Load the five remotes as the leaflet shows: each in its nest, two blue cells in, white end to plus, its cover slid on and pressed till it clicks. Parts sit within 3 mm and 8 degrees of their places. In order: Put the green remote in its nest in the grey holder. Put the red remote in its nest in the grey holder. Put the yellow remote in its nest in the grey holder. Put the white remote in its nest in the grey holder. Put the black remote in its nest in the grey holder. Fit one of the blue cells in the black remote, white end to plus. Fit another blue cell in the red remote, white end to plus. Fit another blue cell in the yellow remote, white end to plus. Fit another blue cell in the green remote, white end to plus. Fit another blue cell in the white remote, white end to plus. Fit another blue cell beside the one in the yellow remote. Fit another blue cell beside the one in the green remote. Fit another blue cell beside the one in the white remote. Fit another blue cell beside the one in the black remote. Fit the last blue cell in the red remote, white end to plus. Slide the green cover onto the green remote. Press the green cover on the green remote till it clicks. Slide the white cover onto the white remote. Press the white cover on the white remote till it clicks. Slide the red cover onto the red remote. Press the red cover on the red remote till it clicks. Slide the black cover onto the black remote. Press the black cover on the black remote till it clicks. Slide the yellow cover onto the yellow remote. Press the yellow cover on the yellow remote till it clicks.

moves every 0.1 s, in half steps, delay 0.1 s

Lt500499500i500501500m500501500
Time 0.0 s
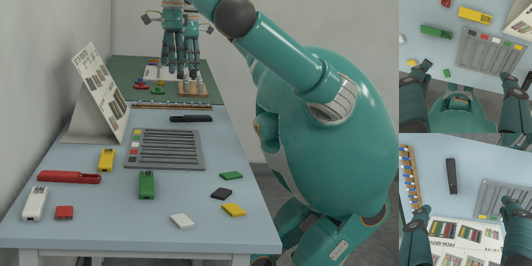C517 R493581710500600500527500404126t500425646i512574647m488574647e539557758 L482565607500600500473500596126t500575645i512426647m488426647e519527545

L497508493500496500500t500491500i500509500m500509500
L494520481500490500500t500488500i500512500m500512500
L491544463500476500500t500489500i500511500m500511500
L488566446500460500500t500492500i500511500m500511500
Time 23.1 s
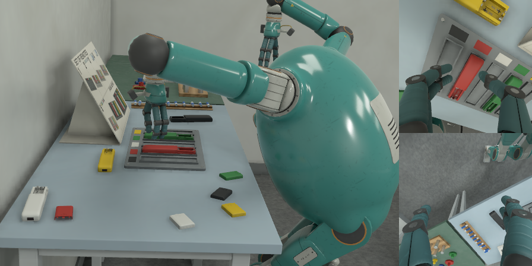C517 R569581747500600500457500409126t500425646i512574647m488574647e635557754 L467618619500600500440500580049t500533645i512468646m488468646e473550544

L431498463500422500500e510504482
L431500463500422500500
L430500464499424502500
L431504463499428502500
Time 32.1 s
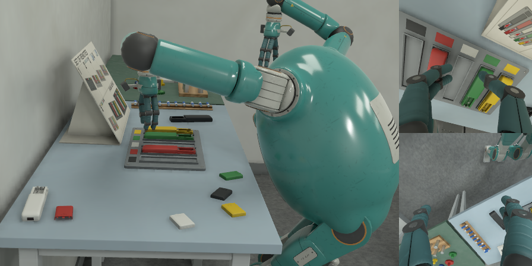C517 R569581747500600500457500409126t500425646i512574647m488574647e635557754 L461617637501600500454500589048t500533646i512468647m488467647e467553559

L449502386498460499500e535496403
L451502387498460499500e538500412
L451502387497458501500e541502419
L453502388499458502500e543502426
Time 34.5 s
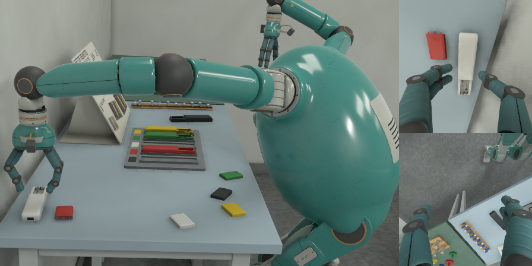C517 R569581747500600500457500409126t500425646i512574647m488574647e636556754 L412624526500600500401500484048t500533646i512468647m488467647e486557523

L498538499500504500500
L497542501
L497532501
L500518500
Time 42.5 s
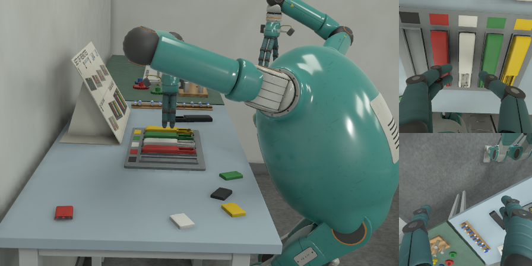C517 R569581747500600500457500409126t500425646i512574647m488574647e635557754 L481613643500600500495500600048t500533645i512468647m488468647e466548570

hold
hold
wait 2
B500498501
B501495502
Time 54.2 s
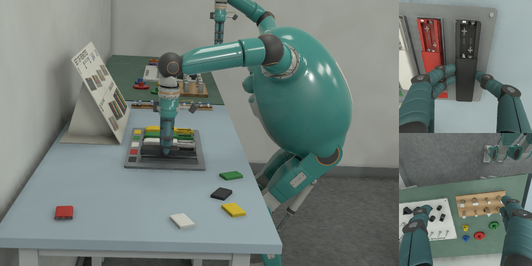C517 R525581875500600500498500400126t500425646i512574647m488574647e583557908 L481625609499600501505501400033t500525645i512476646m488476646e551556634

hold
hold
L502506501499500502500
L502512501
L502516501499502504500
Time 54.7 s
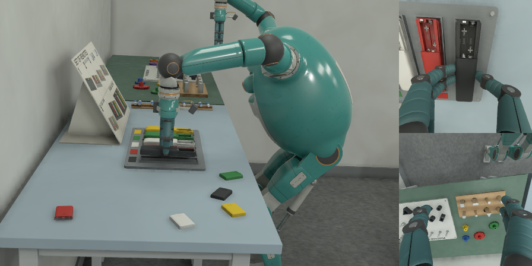C517 R525581875500600500498500400126t500425646i512574647m488574647e583557908 L481626609498600500505501400033t500525645i512476646m488476646e552556634

L501516503
L502514501
L500510500
L500506500
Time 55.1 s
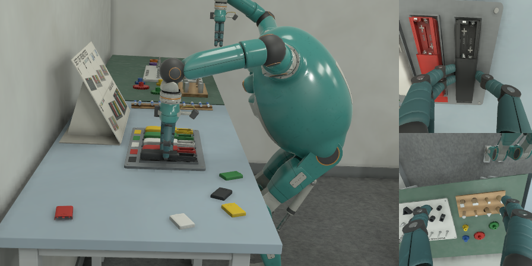C517 R525581875500600500498500400126t500425646i512574647m488574647e583557908 L481629609497600500504500400033t500525645i512476646m488476646e552556634

hold
hold
hold
Lt500492498i500506499m500507499
Lt500501500i500501500m500501500
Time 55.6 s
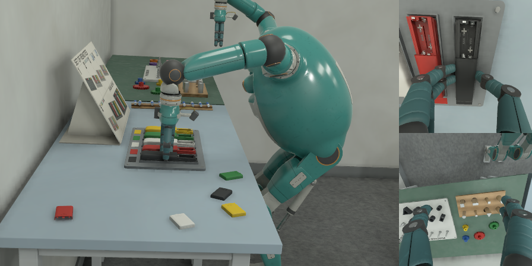C517 R525581875500600500498500400126t500425646i512574647m488574647e583557908 L481630609496600500504501400033t500525645i512476646m488476646e552556634

Lt500502500i500499500m500499500
Lt500502500i500497500m500497500
Lt500503500i500496500m500496500
Lt500505500i500494500m500494500
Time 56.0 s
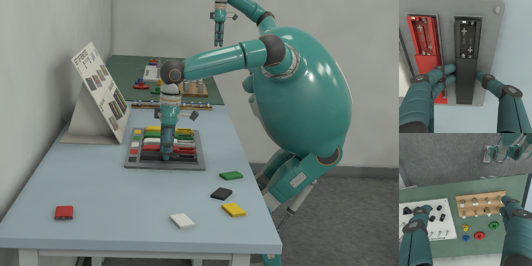C517 R525581875500600500498500400126t500425646i512574647m488574647e583557908 L481630609496600500504501400039t500529645i512472647m488473647e552556634

hold
hold
hold
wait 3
L500480500
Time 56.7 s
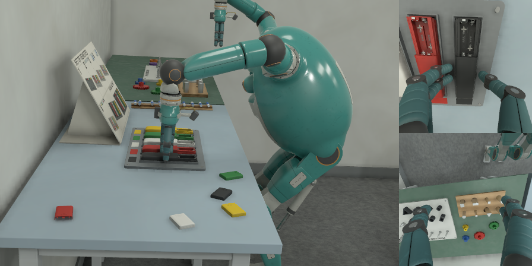C517 R525581875500600500498500400126t500425646i512574647m488574647e583557908 L481630609496600500504501400048t500533645i512468647m488468647e552556634

L500456500
L499436502499500497500
L497430501499500494500
L497444501
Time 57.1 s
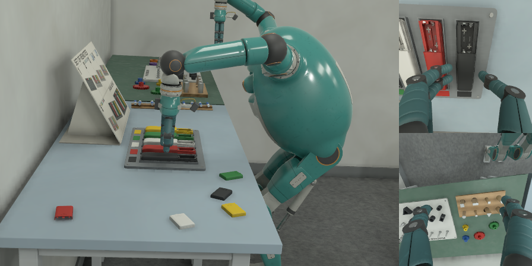C517 R525581875500600500498500400126t500425646i512574647m488574647e583557908 L481621609497600500504500400048t500533645i512468647m488468647e553555634

L497464501501500496500
L500482500
hold
hold
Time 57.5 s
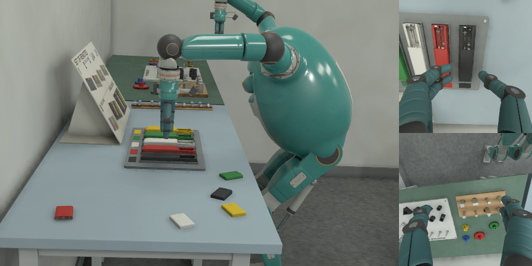C517 R525581875500600500498500400126t500425646i512574647m488574647e583557908 L481613609500600500504500400048t500533645i512468647m488468647e551554635

hold
Lt500503501i500498500m500497500
Lt500513503i500488502m500488502
Lt500526504i500474503m500474503
Lt500534500i500465500m500465500
Lt500526498m500475498
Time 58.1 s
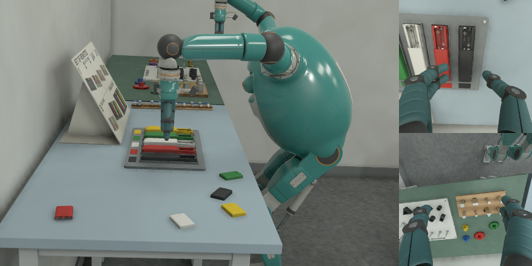C517 R525581875500600500498500400126t500425646i512574647m488574647e583557908 L481613609500600500504500400086t500552649i512449650m488449650e552554634

Lt500515497i500483497m500483497
Lt500509497i500492498m500492498
hold
Lt500502499
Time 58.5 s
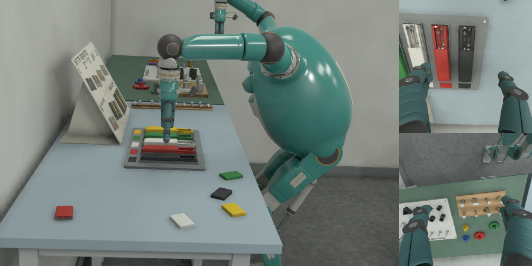C517 R525581875500600500498500400126t500425646i512574647m488574647e583557908 L481613609500600500504500400126t500574646i512427647m488427647e552554634

L499500512t500491500i500508500m500508500
L501500530500504500500t500487500i500512500m500512500
L504500558499510502500t500488499i500511499m500510499
L506500591497516501500t500492499i500510499m500509499
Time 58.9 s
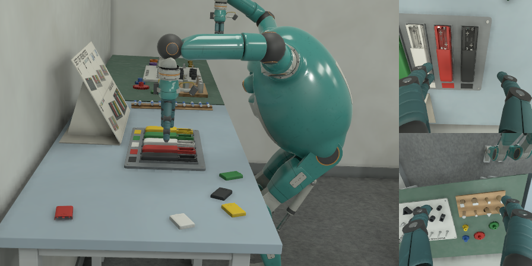C517 R525581875500600500498500400126t500425646i512574647m488574647e583557908 L481613612500600500503500400115t500567646i512434647m488434648e553554634

L508502612498522499500t500494500i500511499m500510499
L508506619498526499500t500494500i500512500m500511500
L507508621500528500500t500494500i500513499m500512500
L507506625500530500500t500493500i500513494m500512496
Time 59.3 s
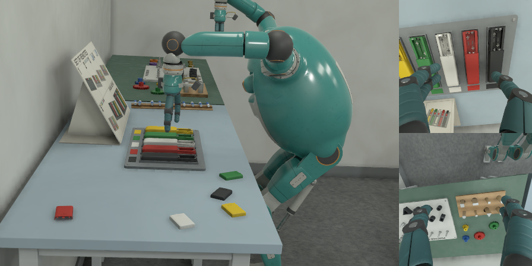C517 R525581875500600500498500400126t500425646i512574647m488574647e583557908 L483614638500600497485497401090t500556645i512450646m488449647e558552634

L507502628499532502500t500493500i500513488m500512491
L508500627497532501500t500492500i500513486m500514485
L509500625498534499500t500491496i500511490m500512488
L508504624500536500500t500491492i500510495m500511493e451492515
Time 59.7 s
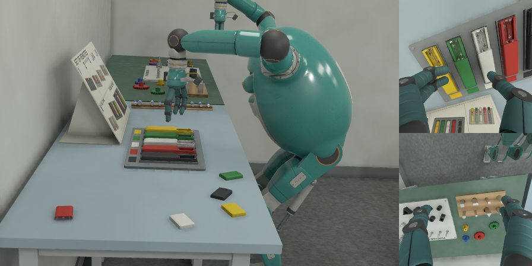C517 R525581875500600500498500400126t500425646i512574647m488574647e583557908 L485614666498600495462495408063t500547645i512468633m488467635e551553635

L511504623499536502500t500490489i500509499m500510498e440490520
L517502635498540503500t500488488i500512500m500512500e430488528
L523504629499538502500t500490492i500511500m500512500
L526502622500536500500t500492496i500505500m500505500
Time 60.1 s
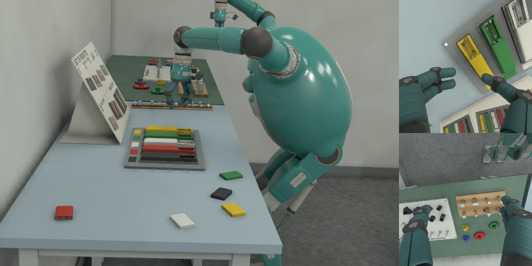C517 R525581876500600500498500400126t500425646i512574647m488574647e583557908 L488615693495600494438492422035t500532632i512481631m488480631e537551640

L530504620499536502500t500494499i500504500m500504500
L533506619499536502500t500495500
L537506620499536502500t500492500
L542508616501536503500e417490584
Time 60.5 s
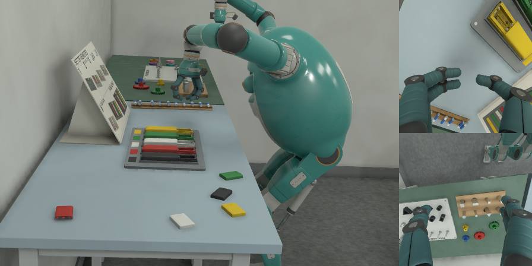C517 R525581875500600500498500400126t500425646i512574647m488574647e583557908 L493615716493600494421491439023t500525630i512485631m488485631e523550649

L544506617501534503500t500494500e419486595
L542504616501532503500t500495500e423488610
L539504616501532503500t500499499i500501499m500502499e431494620
L537506617500530500500t500497497i500503498m500504498e442494628
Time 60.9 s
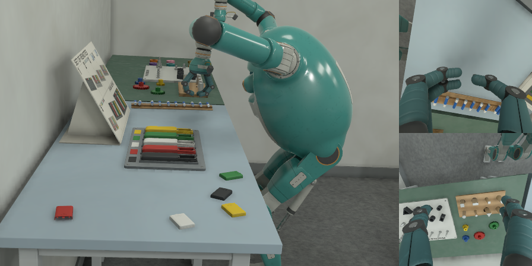C517 R525581875500600500498500400126t500425646i512574647m488574647e583556908 L504617744489599496407488464014t500517630i512486631m488486631e501547677

L537510617500528500500t500498500i500499500m500500499e454494631
L537514612501526503500i500499501m500499501
L534526593501520503500m500498501
L524542565502516501500
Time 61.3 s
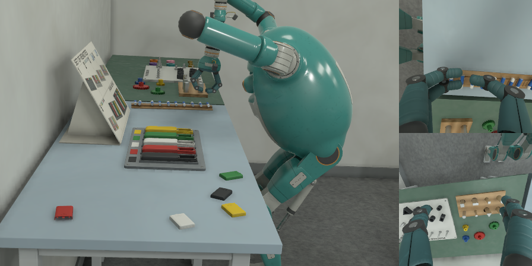C517 R525581876500600500498500400126t500425646i512574647m488574647e583557908 L512619769487599497402486484012t500515629i512486630m488487630e493547705

L512548535503510499500
L505538513
L502524501502502501500
hold
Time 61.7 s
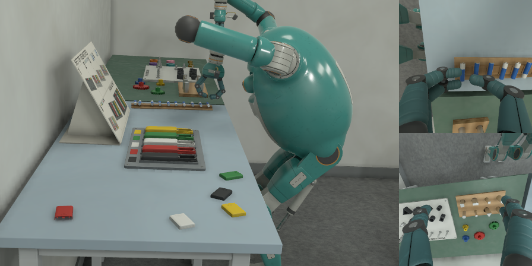C517 R525581875500600500498500400126t500425646i512574647m488574647e583557908 L514628776486599499401486490012t500515630i512486631m488486631e491553711

hold
hold
L500512500500498500500
L502524501
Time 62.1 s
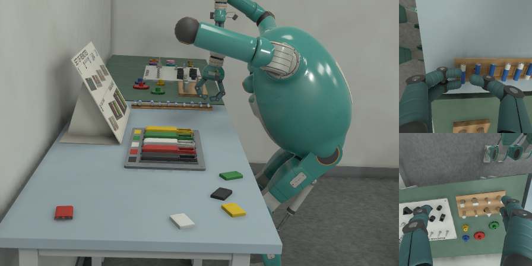C517 R525581875500600500498500400126t500425646i512574647m488574647e583557908 L514629776486599499402486490012t500515630i512486631m488486631e491554711

L503526502
L502522501
L503512499
hold
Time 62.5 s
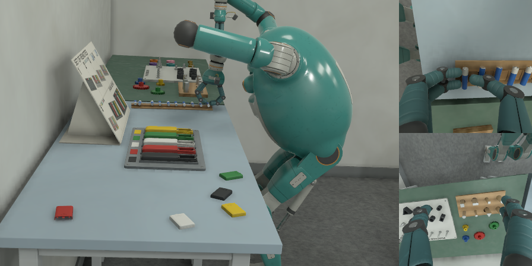C517 R525581875500600500498500400126t500425646i512574647m488574647e583557908 L515634776486599499402486489012t500515630i512486631m488486631e490557713

L500500500
hold
Lt500495500i500504500m500504500
Li500505500m500505500
Lt500495500i500505500m500505500
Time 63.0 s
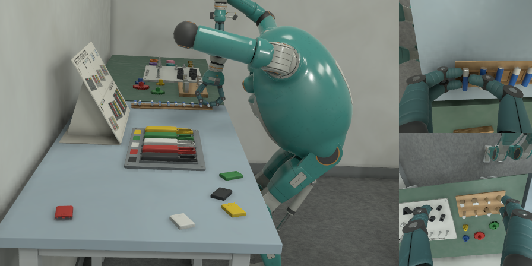C517 R525581875500600500498500400126t500425646i512574647m488574647e583557908 L515634776486599499402486489006t500512630i512489631m488489631e490557713

Lt500499500i500505500m500505500
Lt500500499i500501499m500501499
Lt500497497i500502498m500502498
hold
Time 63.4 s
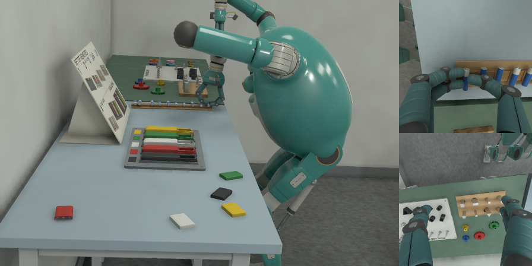C517 R525581875500600500498500400126t500425646i512574647m488574647e583557908 L515634776486599499402486489004t500512630i512490631m488490631e490557713

Lt500495497i500504498m500503498
Lm500504498
Lt500495497i500505498
hold
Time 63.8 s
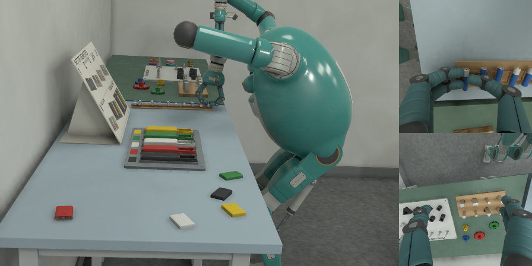C517 R525581875500600500498500400126t500425646i512574647m488574647e583557908 L515634776486599499402486489004t500511630i512490631m488490631e490557713

L500496500
L500480500
L498460496498502499500
L490436476498508499500e513452460
L479426449497516498500e518450427
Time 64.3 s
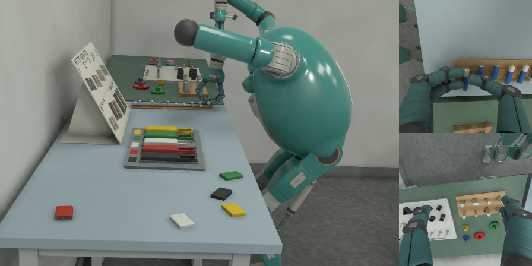C517 R525581875500600500498500400126t500425646i512574647m488574647e583557908 L515630776486599498401486490004t500511630i512490631m488490631e491554712

L466442419497522498500
L457468396495524497500
L451486387494526498500
L447494389494530498500
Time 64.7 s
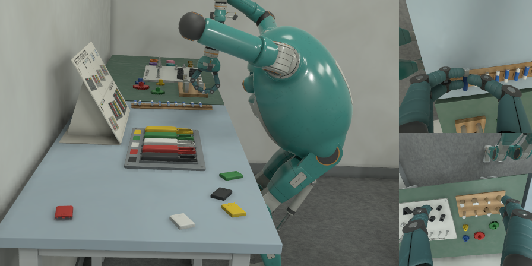C517 R525581875500600500498500400126t500425646i512574647m488574647e583557908 L508618760488599498401488505004t500512630i512490631m488490631e496548689

L447498389494532498500e562506380
L453500388493534500500
L461500384493534500500
L466502383491534499500
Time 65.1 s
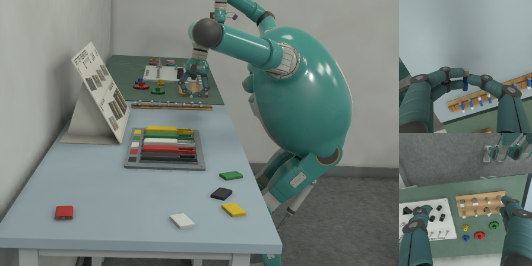C517 R525581875500600500498500400126t500425646i512574647m488574647e583557908 L496617732488599497406489531004t500512630i512490631m488490631e513551657

L473502380490536500500
L481502378492538502500
L490502380492538502500
L498504382492538502500
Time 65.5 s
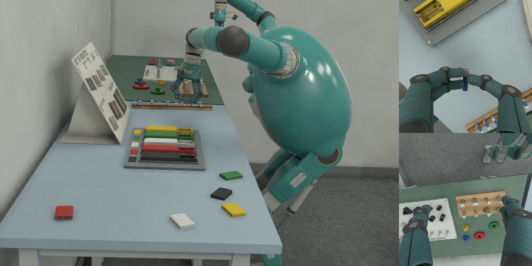C517 R525581875500600500498500400126t500425646i512574647m488574647e583557908 L491618706487599495417492556004t500512630i512490631m488490631e535553641

L503502379492538502500
L505498375492538504500
L506496374492538504500
L507498376493538503500e603498488
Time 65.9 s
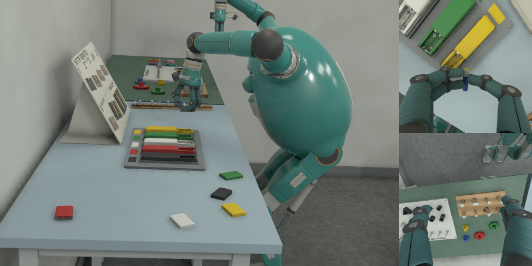C517 R525581875500600500498500400126t500425646i512574647m488574647e583557908 L491618679483598494436494577004t500512630i512490631m488490631e560551634

L507500376493536503500e588504495
L503500381492536504500e573504499
L502500380492534504500e555498504
L500500379495532504500e541500504
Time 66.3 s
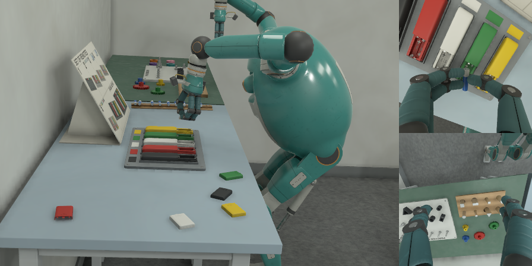C517 R525581875500600500498500400126t500425646i512574647m488574647e583557908 L492618652479598494459496591004t500512630i512490631m488490631e577552633

L502502376495532504500e532504503
L502502376494530505500e521506502
L506508378497526505500e510506500
L509516387497524505500e499508497
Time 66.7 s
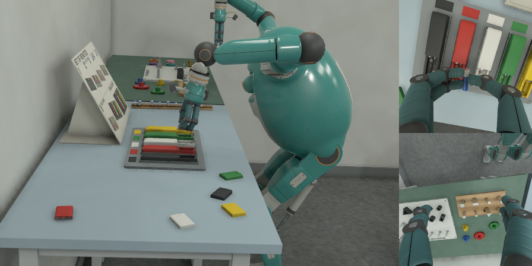C517 R525581875500600500498500400126t500425646i512574647m488574647e583557908 L493618625475597497480498598004t500512630i512490631m488490631e581553634

L506528412495520504500
L504540445496514502500
L501538474497508501500
L500530493
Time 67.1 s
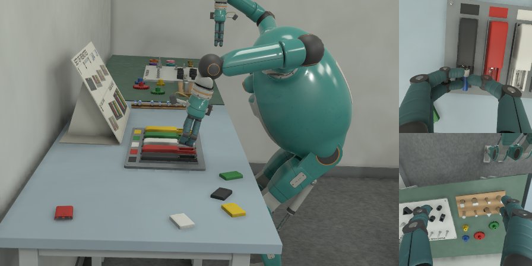C517 R525581875500600500498500400126t500425646i512574647m488574647e583557908 L494625608473596499493499600004t500512630i512490631m488490631e579554633

L501518503
hold
hold
hold
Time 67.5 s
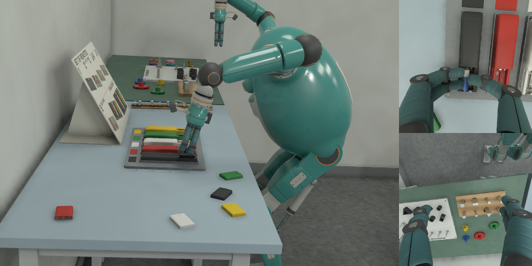C517 R525581875500600500498500400126t500425646i512574647m488574647e583557908 L494628608473596498494500600004t500512630i512490631m488490631e579554633

L500506500501500503500
L500514500
L500514500501500503500
L500512500
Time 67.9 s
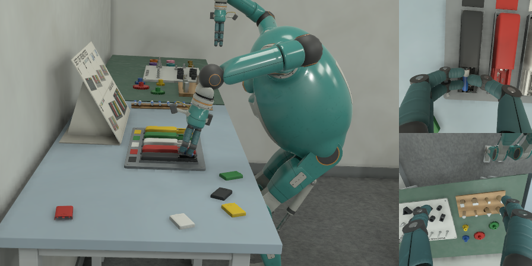C517 R525581875500600500498500400126t500425646i512574647m488574647e583557908 L494630608471596498494500600004t500512630i512490631m488490631e579554633

L504508501
L506504502
L504500501
L503500499
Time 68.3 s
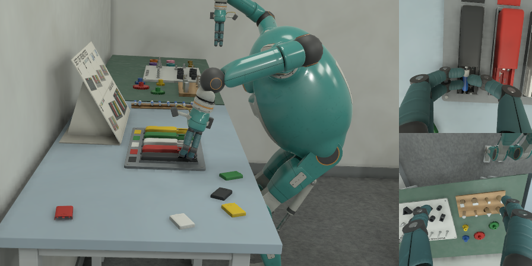C517 R525581875500600500498500400126t500425646i512574647m488574647e583557908 L495631609471596498494500600004t500512630i512490631m488490631e579554633

hold
hold
Lt500496498i500504498m500503499
Lt500499499i500501499m500501499
Lt500501500i500499500m500499500
